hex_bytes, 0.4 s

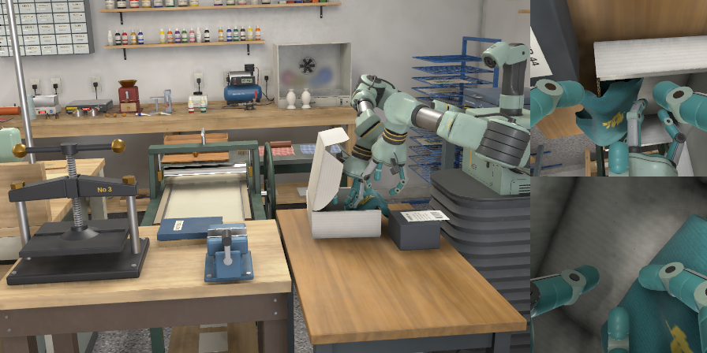R 222 556 1665, -32 95 0, 95 32 0, 35, tips 0 -26 147, 22 13 147, -22 13 146. L 298 455 1506, -15 92 36, -87 5 -49, 60, tips 0 38 147, 33 -19 147, -33 -19 147. Base. Camera 622, -1 27 96, 100 3 0

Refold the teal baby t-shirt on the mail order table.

803802831800800800C0D8008008008008008008008008007F77FF80880080080094D800800800800800800800800800800800800
